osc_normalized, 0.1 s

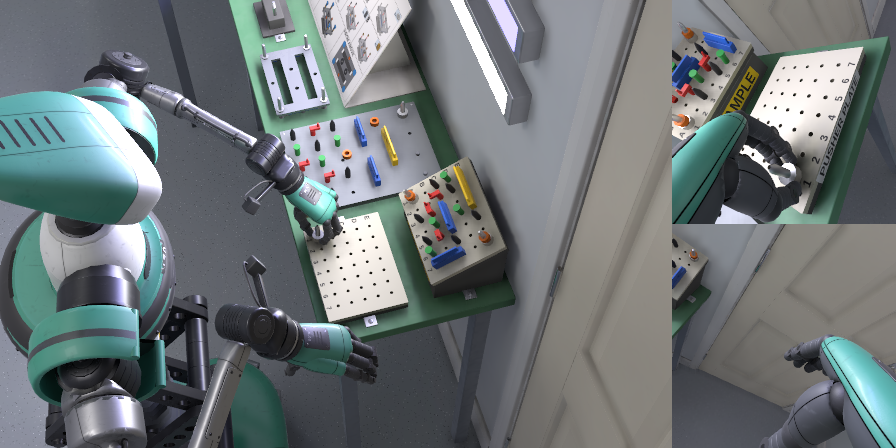R 351 -224 340, 0 0 -100, 100 0 0, 96, tips 15 -12 123, 21 106 124, 4 106 125, -13 107 122, -28 104 102. L 370 210 25, 0 0 -100, -84 55 0, 16, tips 16 -30 124, 23 -61 125, 5 -61 125, -10 -40 60, -21 -40 54. Base. Camera 336 -831 1652, 4 55 -84, 99 -14 -4

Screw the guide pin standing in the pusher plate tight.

[0.000, 0.000, 0.000, 0.000, 0.000, 0.000, -1.00, 0.000, 0.000, 0.000, 0.000, 0.000, 0.000, 0.000, 0.000, 0.000, 0.000, 0.000, 0.000, 0.000, 0.000, 0.000, 0.002, 0.006, 0.000, 0.002, -0.012, -0.262, 0.98, 0.000, 0.000, 0.000, 0.000, 0.000, 0.000, 0.000, 0.000, 0.000, 0.000, -0.005, -0.009, -0.002, -0.005, -0.008, 0.000, 0.000, 0.000]
